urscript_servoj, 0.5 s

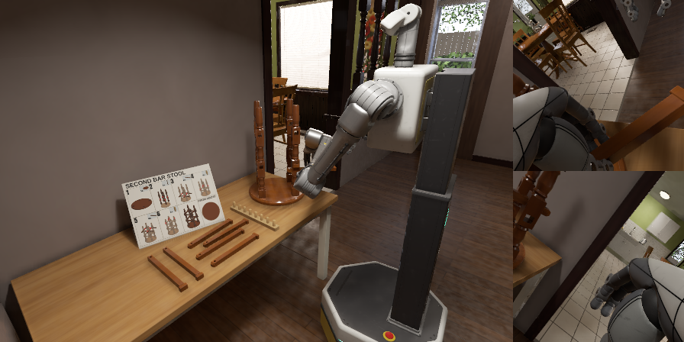R joints -29 71 -20 113 -37 -22 103, 424 -481 802, 34 -1 -94, 94 -3 34, 44, tips 14 21 134, 25 81 136, 6 81 135, -11 82 131. L joints 30 8 -63 105 15 -73 27, 473 -152 791, 0 -1 -100, -60 80 -1, 14, tips 16 -35 134, 26 -65 135, 6 -66 135, -11 -65 131. Torso joints 741. Base. Camera -198 1210 1411, 56 -73 -39, -80 -60 -4
servoj([-0.5076, 1.2399, -0.3571, 1.9688, -0.6520, -0.3912, 1.8053]) # right
rq_move(147) # right
set_thumb([0.014, 0.021, 0.134]) # right
set_index([0.025, 0.081, 0.136]) # right
set_middle([0.006, 0.081, 0.135]) # right
set_ring([-0.011, 0.082, 0.131]) # right
servoj([0.5320, 0.1407, -1.1062, 1.8344, 0.2703, -1.2733, 0.4639]) # left
rq_move(220) # left
set_thumb([0.016, -0.035, 0.134]) # left
set_index([0.026, -0.065, 0.135]) # left
set_middle([0.006, -0.066, 0.135]) # left
set_ring([-0.011, -0.065, 0.131]) # left
set_torso([0.741])
set_base([0.000, 0.000, 0.0000])

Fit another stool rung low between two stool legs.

servoj([-0.5067, 1.2404, -0.3580, 1.9687, -0.6513, -0.3917, 1.8052]) # right
rq_move(146) # right
set_ring([-0.012, 0.081, 0.131]) # right
servoj([0.5363, 0.1562, -1.0929, 1.8321, 0.2883, -1.2616, 0.4510]) # left
rq_move(254) # left
set_thumb([0.013, -0.063, 0.123]) # left
set_index([0.022, -0.048, 0.129]) # left
set_middle([0.006, -0.058, 0.131]) # left
set_ring([-0.011, -0.060, 0.130]) # left
set_base([0.000, 0.000, 0.0001])
